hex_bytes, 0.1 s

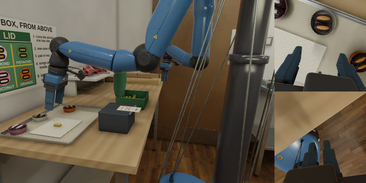R 201 220 1251, -7 100 5, 58 0 81, 14. L -326 224 663, -20 98 1, 2 0 100, 68. Base. Camera 1100, 1 24 97, 100 -3 0

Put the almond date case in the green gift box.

800800800800800800D8F88D7FF84F80080080047B800800800
